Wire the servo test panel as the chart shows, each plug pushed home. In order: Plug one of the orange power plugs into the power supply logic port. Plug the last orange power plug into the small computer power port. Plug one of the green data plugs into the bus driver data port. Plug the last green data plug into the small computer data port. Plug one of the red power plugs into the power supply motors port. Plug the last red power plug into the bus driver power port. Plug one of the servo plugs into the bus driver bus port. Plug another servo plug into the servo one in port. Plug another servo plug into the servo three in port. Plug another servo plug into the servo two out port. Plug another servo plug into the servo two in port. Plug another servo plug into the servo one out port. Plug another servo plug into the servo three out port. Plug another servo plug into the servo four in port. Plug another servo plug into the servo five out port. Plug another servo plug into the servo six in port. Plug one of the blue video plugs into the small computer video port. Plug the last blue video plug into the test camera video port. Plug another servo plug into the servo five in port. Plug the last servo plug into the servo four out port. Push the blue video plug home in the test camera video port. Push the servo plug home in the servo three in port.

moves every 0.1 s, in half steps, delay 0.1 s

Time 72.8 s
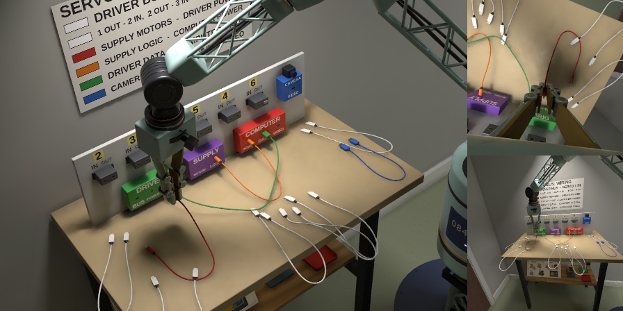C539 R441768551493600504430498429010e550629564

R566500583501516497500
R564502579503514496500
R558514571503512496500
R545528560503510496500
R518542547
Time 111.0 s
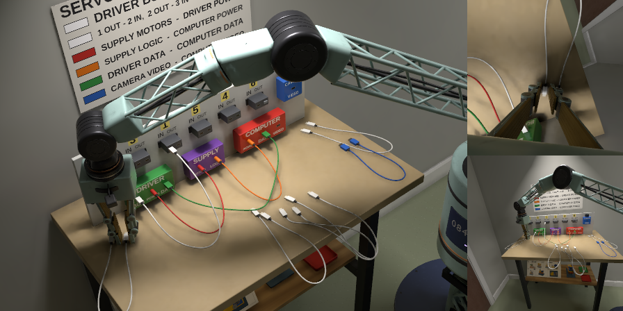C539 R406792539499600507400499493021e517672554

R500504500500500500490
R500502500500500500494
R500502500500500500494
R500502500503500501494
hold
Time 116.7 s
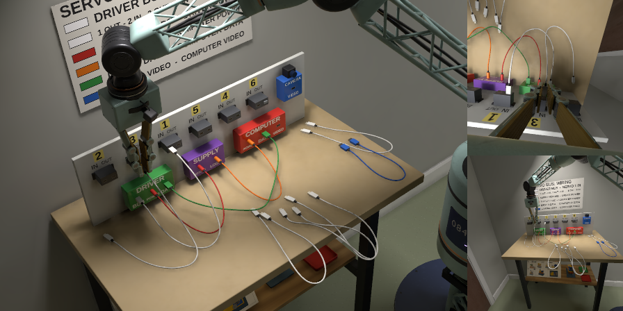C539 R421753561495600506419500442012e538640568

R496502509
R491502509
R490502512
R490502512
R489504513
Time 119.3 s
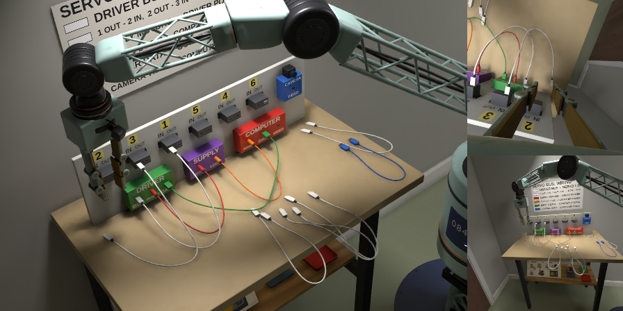C539 R403755542496600505429501430042e523661558

R470594491499488503500
R476574497499490503500
R483550498
R490522498497498504500
hold
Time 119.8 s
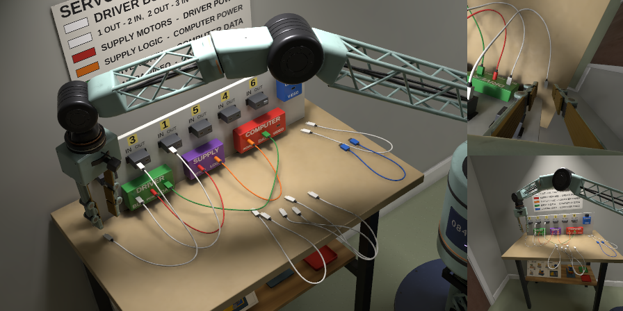C539 R396774540495600505435501424042e515675556

R500500500
hold
hold
hold
R500516500500500500479
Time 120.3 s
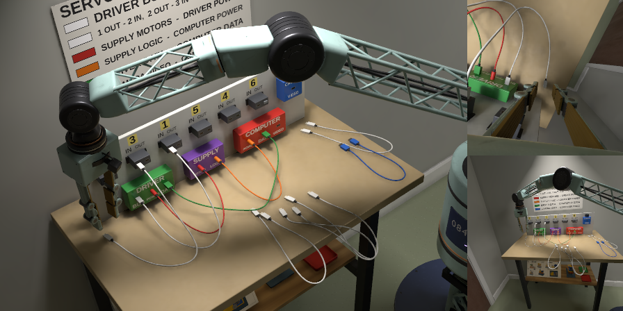C539 R396774540494600504435499424042e515674556

R499536498
R498556496500502500500
R501564497
R500558500501502502500
R499546503
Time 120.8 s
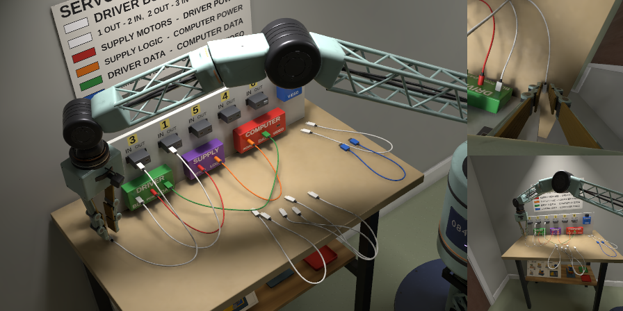C539 R396787540495600505434500425021e514677556

R500528500
R500518500
hold
hold
hold
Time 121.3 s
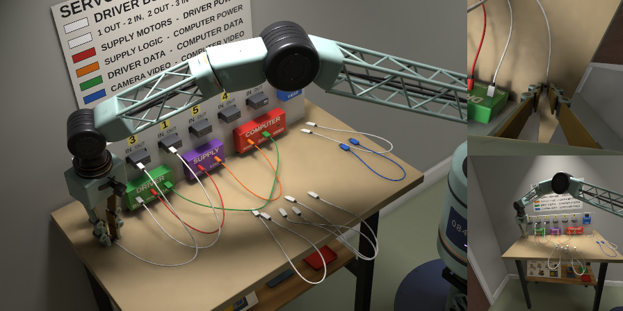C539 R396792540494600505434500425021e513679555

R500504500500500500490
R500504500500500500490
R500504500500500500490
hold
R499504498500500500494
R499504498500500500494
R500504500500500500494
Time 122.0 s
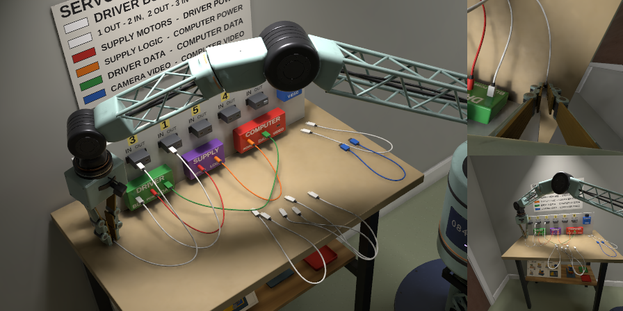C539 R396792540494600505434500425012e513679555

hold
hold
hold
hold
R503478496
R504452495
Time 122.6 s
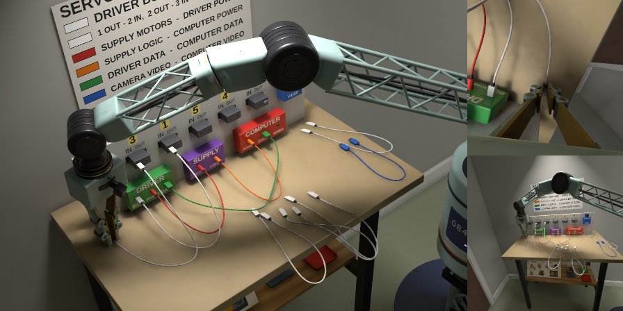C539 R396792540494600505434499425012e513679555

R508420498500506500500
R507406501500510500500
R509398500499514498500
R509396500501514497500
R507398501501514497500
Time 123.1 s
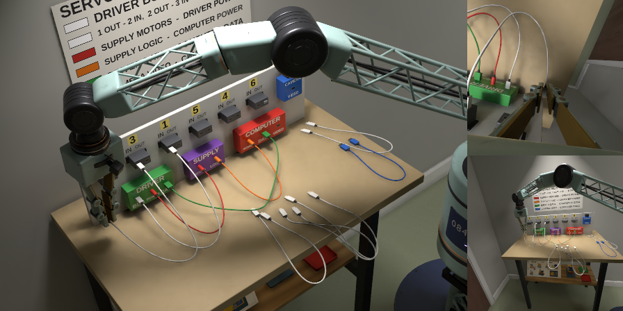C539 R398771540493600505429498430012e518670556

R514400502501514497500
R537418510501514497500
R556446521501514497500
R552484531499510498500
R535514536499506498500
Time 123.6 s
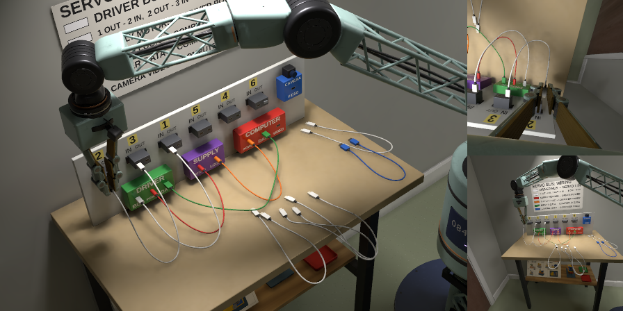C539 R405748542494600506420499439012e525657557

R509530534
R492524529
R489514517
hold
hold
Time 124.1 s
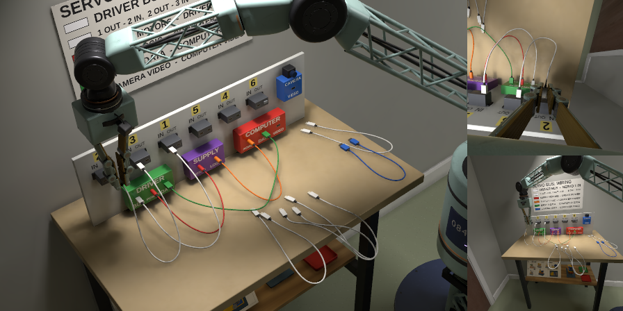C539 R408753550495600505419499442012e527654562

hold
R498500505
R495500512
R493500513
R494502510
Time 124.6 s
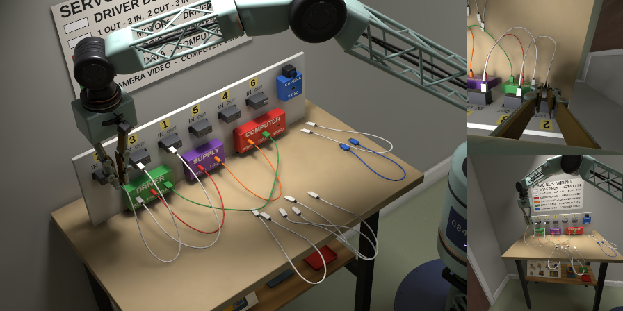C539 R408753551495600506419499442012e527654562

R494500510
R492500511
R489500513
R490500514
R492500511
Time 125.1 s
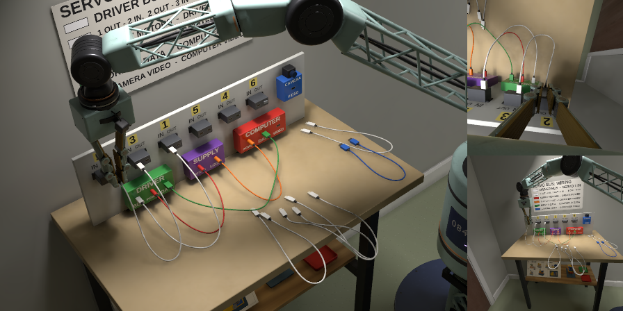C539 R406753552495600505419499441012e525656563

hold
hold
R496500502
R496502497501500502514
R498502496501500502507
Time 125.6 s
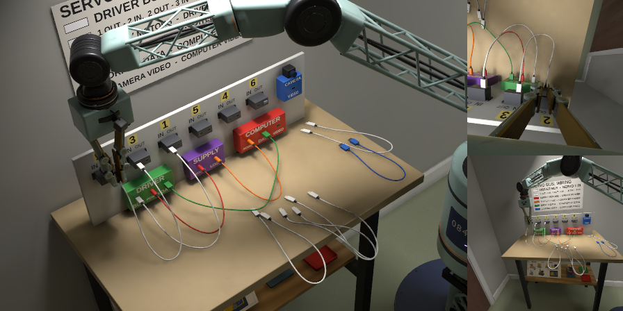C539 R406753553496600505419499442012e525656563

hold
R500498500
hold
hold
hold
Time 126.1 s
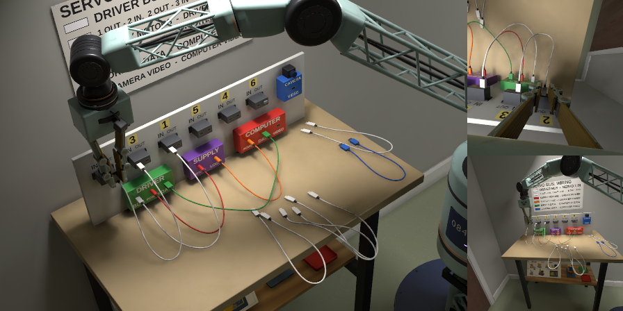C539 R406753553495600506419499442019e525656563

hold
R511482494
R526466489500500500511
R558466486500502500500
R585486490499504498500
R604494491499506498500
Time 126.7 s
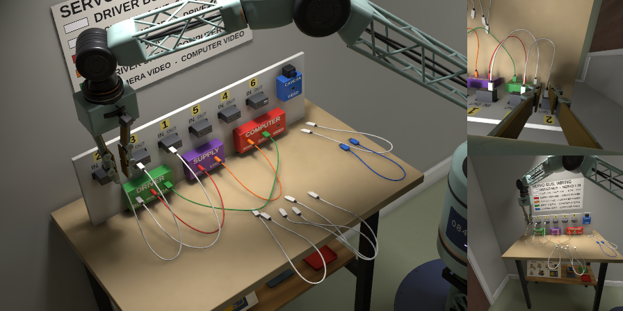C539 R412748551495600506418499442026e531649563

R607494494
R607496489498504496500
R604494488500506496500
R605492490500506496500
R607490489499506494500
